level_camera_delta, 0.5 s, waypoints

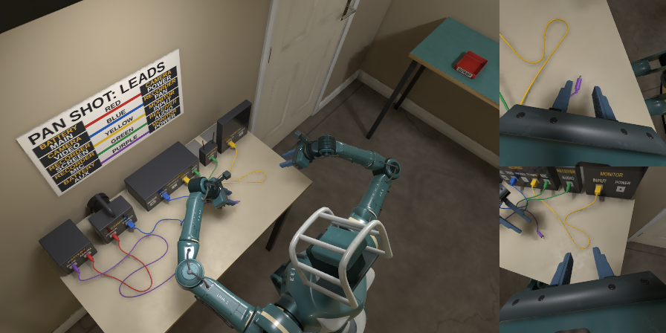R 261 1156 799, -59 79 18, 28 0 96, 38. L 52 1244 662, 57 79 22, 37 0 -93, 38. Base. Camera 1316, 9 83 55, 99 -10 0

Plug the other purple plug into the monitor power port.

R500500500499501499500 L515515512501508500500 B500500500
